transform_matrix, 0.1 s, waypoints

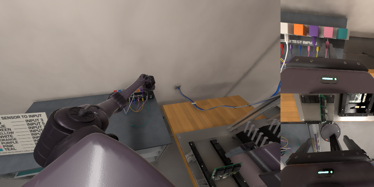R 324 -158 1248, 0 0 -100, -56 -83 0, 110. L 661 457 941, 24 30 -92, 78 -62 0, 11. Base. Head 42 45. Camera 116 55 1592, 52 47 -71, 67 -74 0
right matrix: 0.829 -0.559 0.001 0.324 -0.559 -0.829 -0.001 -0.158 0.002 0.000 -1.000 1.248; gripper: 0.110
left matrix: 0.576 0.782 0.238 0.661 0.721 -0.623 0.303 0.457 0.385 -0.003 -0.923 0.941; gripper: 0.011
base: 0.000 0.000 0.000
head: 0.734 0.787

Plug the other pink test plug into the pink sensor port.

right matrix: 0.831 -0.556 0.000 0.325 -0.556 -0.831 -0.003 -0.158 0.002 0.002 -1.000 1.248
left matrix: 0.577 0.779 0.244 0.664 0.717 -0.627 0.305 0.460 0.390 -0.001 -0.921 0.941; gripper: 0.000
head: 0.729 0.787
